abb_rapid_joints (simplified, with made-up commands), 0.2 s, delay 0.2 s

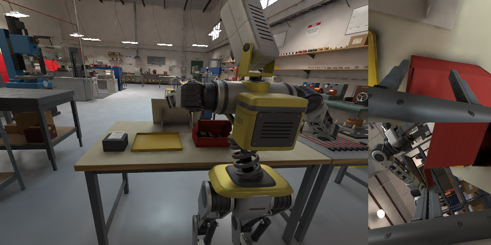R joints 19 56 -39 107 145 -45 11, 398 -102 191, 16 99 -4, -24 0 -97, 2. L joints 75 15 -70 54 76 -89 37, 578 96 133, 0 -14 -99, 1 -99 14, 77. Torso joints 441. Base. Camera -512 311 485, 94 -10 -32, -9 -99 5
T_ROB_R: MoveAbsJ [18.9,55.8,-38.8,107.3,145.0,-44.9,10.9], v10, fine, tool0;
T_ROB_R: g_MoveTo 1.9;
T_ROB_L: MoveAbsJ [75.2,14.7,-70.3,53.9,75.7,-89.1,36.8], v10, fine, tool0;
T_ROB_L: g_MoveTo 77.0;
Set_torso [441.2];
Set_base [0.0,0.0,0.0];

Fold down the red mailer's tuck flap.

T_ROB_R: MoveAbsJ [8.1,46.0,-28.6,101.6,141.0,-53.2,-24.1], v300, fine, tool0;
T_ROB_R: g_MoveTo 0.0;
T_ROB_L: MoveAbsJ [75.2,14.7,-70.3,54.0,75.7,-89.0,36.9], v10, fine, tool0;
Set_base [-0.2,0.0,0.0];
